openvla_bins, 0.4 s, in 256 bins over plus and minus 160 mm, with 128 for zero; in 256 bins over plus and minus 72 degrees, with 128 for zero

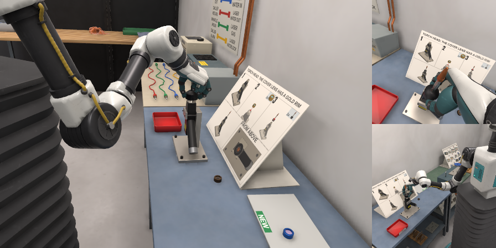R 20 -99 897, -11 70 70, 98 -3 19, 35, tips 16 22 124, 25 72 125, 7 72 125, -10 43 56, -22 42 51. Base. Camera 507, 6 -90 -43

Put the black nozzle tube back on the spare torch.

125 127 130 123 199 164 53 128 128 128 128 128 128 128 128 128 128 128 128 128 128 128 128 128 128
